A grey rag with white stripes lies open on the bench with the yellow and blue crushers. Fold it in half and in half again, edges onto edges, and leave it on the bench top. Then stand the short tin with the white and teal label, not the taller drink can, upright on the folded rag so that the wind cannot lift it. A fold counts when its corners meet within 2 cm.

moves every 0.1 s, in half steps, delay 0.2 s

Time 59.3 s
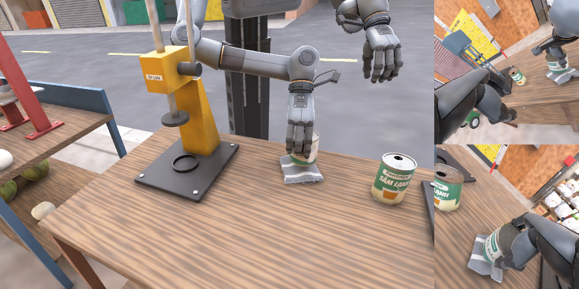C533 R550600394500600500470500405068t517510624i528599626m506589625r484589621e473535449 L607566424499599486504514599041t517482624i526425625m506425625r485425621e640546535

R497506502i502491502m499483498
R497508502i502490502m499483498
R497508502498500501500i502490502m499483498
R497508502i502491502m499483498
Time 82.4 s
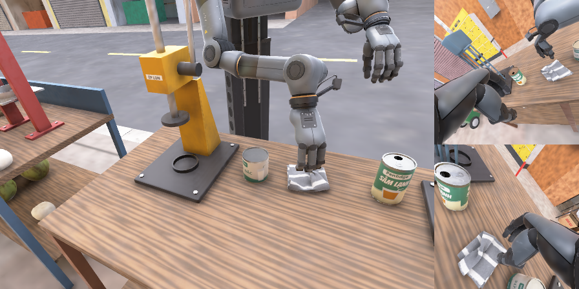C533 R549601378500598521499521402036t517520624i526573625m506573624r485573621e496550465 L607566424499599486504514599041t517482624i526425625m506425625r485425621e640546535

R498508517491466495500t500511500i499488500m500489500r501488500
R498510517489464496500t500502500i500498500m500499500r501494500
R498510517489464496500t501513496i499492498m500496499r500496500
R498510517489464496500t500503500i500497500m500496500
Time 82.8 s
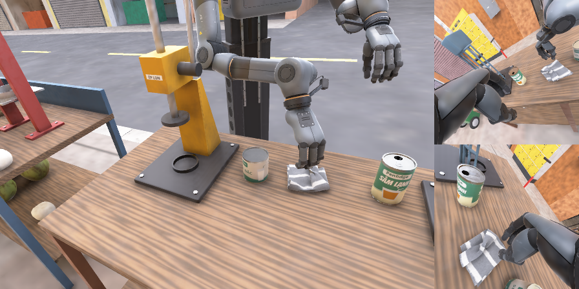C533 R549603381499599513524513404013t517532624i525561625m506562624r486561621e487553469 L607566424499599486504514599041t517482624i526425625m506425625r485425621e640546535

R497510515489464496500m500496500
R497508515489464496500t500499501i500499500m500499500
R497508515489464496500t502515495i499490497m500496499
R495512514491466495500t500503499i500498499m500499500
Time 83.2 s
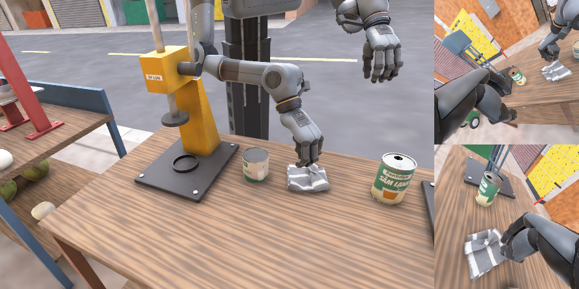C533 R549605384499600504549504413007t517535623i525558625m506559624r486559621e478553472 L607566424499599486504514599041t517482624i526425625m506425625r485425621e640546535

R495516514491466495500t501508497i500496498m500497499
R494524515492464496500t499493502i500504501m500502501
R491532517495464494500
R491532515498470494500m500502501
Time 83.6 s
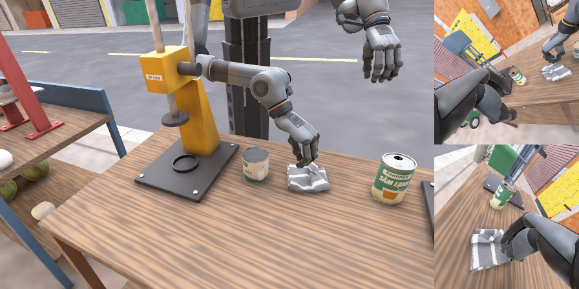C533 R548608387503600496571496429000t517542621i524554623m506556624r486558621e470551472 L607566424499599486504514599041t517482624i526425625m506425625r485425621e640546535

R492524509498478497500
R495514504499488498500
hold
hold
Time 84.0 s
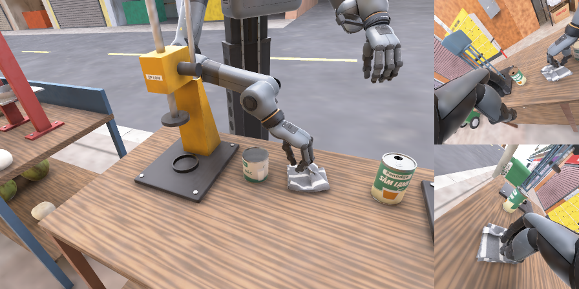C533 R546614390506600495583492445006t516535623i524558624m506558625r486558621e466548470 L607566424499599486504514599041t517482624i526425625m506425625r485425621e640546535

hold
R500502500
R500506500500498500500
R500510500
R500510500
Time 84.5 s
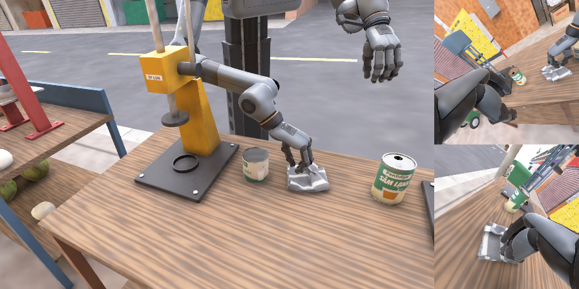C533 R546615390507600495584492446006t516535623i524558624m506558625r486558621e466548469 L607566424499599486504514599041t517482624i526425625m506425625r485425621e640546535

R501512502
R500510500
R500510500
R500510500
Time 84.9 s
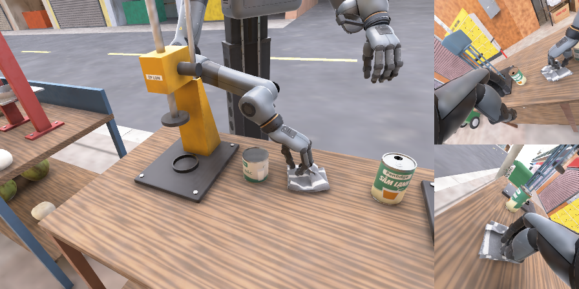C533 R546617390507600495584492446006t516535623i524558624m506558625r486558621e467548469 L607566424499599486504514599041t517482624i526425625m506425625r485425621e640546535

R500512500499500498500
R500510500
R498510501
R500510500
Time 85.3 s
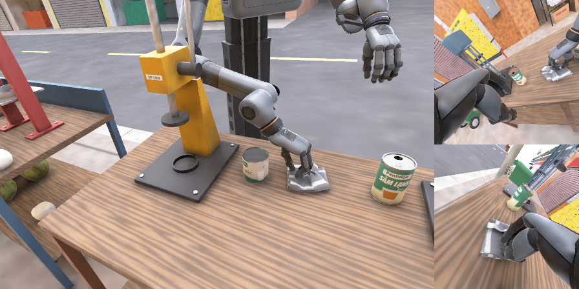C533 R546619390507600495584491446006t516535623i524558624m506558625r486558621e467549469 L607566424499599486504514599041t517482624i526425625m506425625r485425621e640546535

R500508500
hold
R500500500
Rt501500501
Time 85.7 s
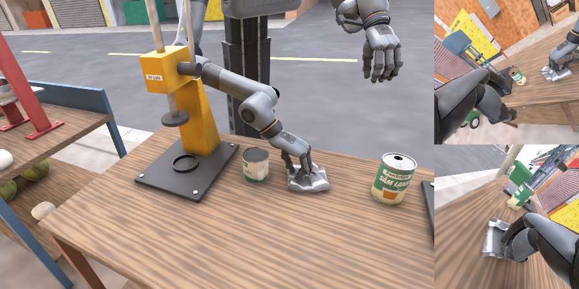C533 R546621390508600495584491446006t516535623i524558624m506558625r486558621e468549469 L607566424499599486504514599041t517482624i526425625m506425625r485425621e640546535

hold
hold
hold
hold
hold
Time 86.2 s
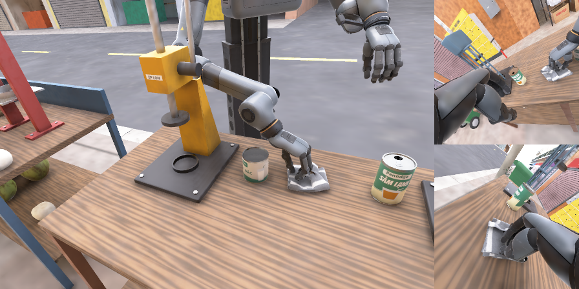C533 R546621390507600495584491446006t517536624i524558624m506558625r486558621e468549469 L607566424499599486504514599041t517482624i526425625m506425625r485425621e640546535

hold
R498502501i501507500m500507499r499507499
Ri501508501m500508500r499510501
Ri501515503m500514504r499515503
Ri501515502m500515504r499515503
Ri501515501m500515503r499515502
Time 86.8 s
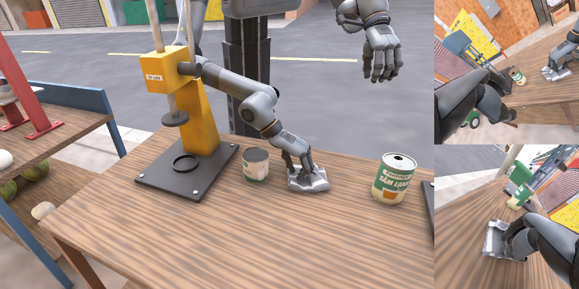C533 R546621390508600495584491446012t517536624i525565625m506565624r486566621e468549469 L607566424499599486504514599041t517482624i526425625m506425625r485425621e640546535

Ri501515500m500516502r499515501
Ri501515499m500516501r499515500
Ri502515498m500516500r499515499
Ri502515497m500516499r499515498
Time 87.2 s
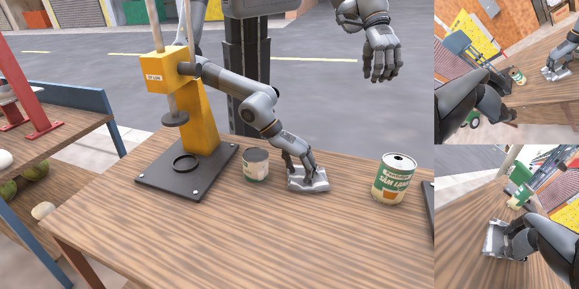C533 R546621390508600495584491446035t517536624i527587627m506588629r484588625e468549469 L607566424499599486504514599041t517482624i526425625m506425625r485425621e640546535

Ri502515497m500516498r499515497
Ri502515496m500516497r499515496
Ri502515495m500516496r499515495
Ri501511495m500516495r499515494
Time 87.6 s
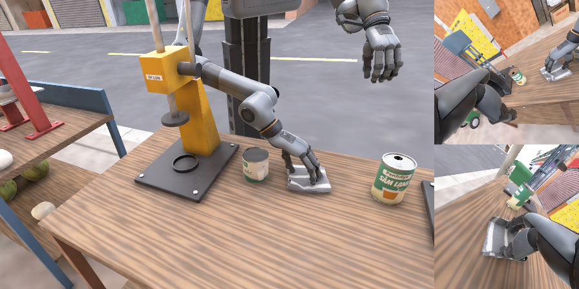C533 R546621390507600495584491446055t517536624i529607623m506608627r482608621e468549469 L607566424499599486504514599041t517482624i526425625m506425625r485425621e640546535

Ri501507496m500515494r499514493
Ri501506497m500514493r499511493
Ri501506497m500512493r499508494
Ri501506497m500508495
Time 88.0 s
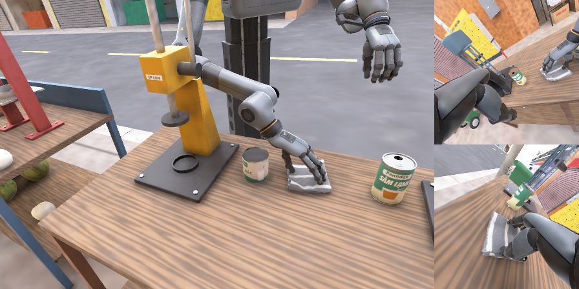C533 R546621390507600495584491446070t517536624i530616619m506628620r480626613e468549469 L607566424499599486504514599041t517482624i526425625m506425625r485425621e640546535

Ri501506496m500504497
R502494499502500503500i501506496r500501499
R504480495506500508500
R509470485510500513500i501506496
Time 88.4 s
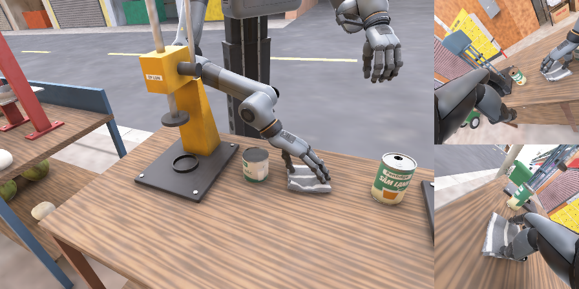C533 R546620390507600496584492446077t517536624i531623615m506636615r480630610e468549469 L607566424499599486504514599041t517482624i526425625m506425625r485425621e640546535

R519470472512500516500i501505496
R525476468511500517500
R516486478506500511500
R505496494i500503498
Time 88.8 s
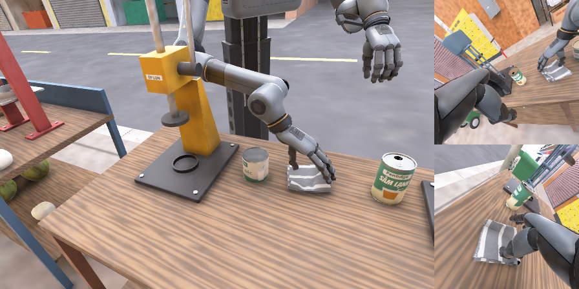C533 R549615385496600503584505446080t517535624i531628611m506636615r480631609e473546460 L607566424499599486504514599041t517482624i526425625m506425625r485425621e640546535

hold
R498498501500500500500
R495492509i500500499
R488480524i500499501
